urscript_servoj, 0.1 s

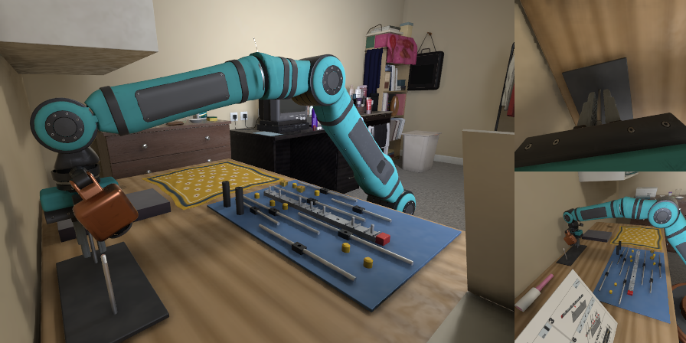R joints 20 37 64 0 79 -96, 953 -316 42, 0 0 -100, -97 24 0, 14. Base. Camera 1112 200 303, -75 -60 -27, -62 79 -3
servoj([0.3405, 0.6516, 1.1160, 0.0007, 1.3717, -1.6707])
rq_move(223)
set_base([0.000, 0.000, 0.0000])

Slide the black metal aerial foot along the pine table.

servoj([0.3419, 0.6552, 1.1099, 0.0016, 1.3738, -1.6723])
rq_move(255)
